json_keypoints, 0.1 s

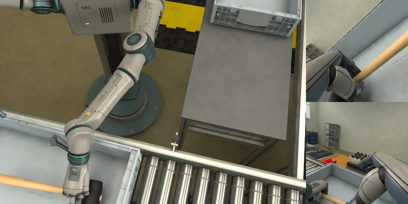R 641 -242 497, 38 49 -78, 92 -17 35, 93, tips 15 -10 122, 21 103 119, 4 105 123, -13 105 119, -28 102 98. L 777 -77 240, 25 -3 -97, -95 19 -25, 12, tips 16 -33 121, 24 -60 122, 8 -61 122, -8 -29 64, -17 -31 56. Camera 921 166 1235, -41 2 -91, 6 100 -1
{"right": {"points": [595.0, -301.5, 590.2, 588.8, -232.4, 477.1, 693.2, -251.8, 516.2], "thumb": [14.8, -9.7, 122.0], "index": [21.3, 103.4, 119.1], "middle": [3.9, 104.9, 122.9], "ring": [-12.6, 105.4, 119.5], "little": [-28.4, 101.5, 98.4]}, "left": {"points": [746.8, -73.4, 355.7, 762.0, -73.9, 235.5, 792.4, -80.0, 243.7], "thumb": [15.9, -33.4, 121.0], "index": [24.2, -60.2, 122.4], "middle": [7.9, -60.7, 122.2], "ring": [-7.5, -29.0, 63.7], "little": [-17.0, -31.3, 56.3]}}

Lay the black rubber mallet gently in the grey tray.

{"right": {"points": [594.1, -301.4, 590.6, 588.1, -232.3, 477.6, 692.4, -251.6, 516.7]}, "left": {"points": [745.7, -75.1, 354.7, 766.7, -74.7, 236.1, 785.7, -78.6, 241.1], "thumb": [20.6, -69.4, 100.9], "index": [20.3, -40.5, 115.5], "middle": [5.4, -44.6, 114.1], "ring": [-7.7, -29.3, 62.5], "little": [-16.5, -31.3, 56.9]}}
